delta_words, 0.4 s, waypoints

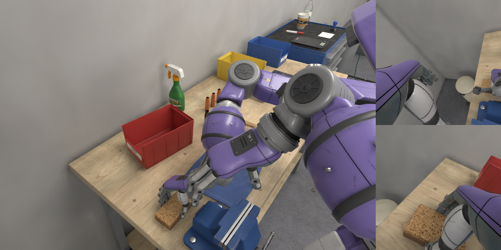R -46 672 439, -14 97 -19, -81 0 59, 57, tips 15 9 125, 21 80 126, 4 80 125, -13 80 122. L 71 371 287, 0 100 0, 99 0 10, 96, tips 15 12 123, 21 -106 124, 4 -106 125, -13 -107 122. Camera 698, 0 62 79, 100 0 0

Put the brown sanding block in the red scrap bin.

R left 1 up 55 away 4 close 15t500522498i499488498m500492499r500498500 L right 0
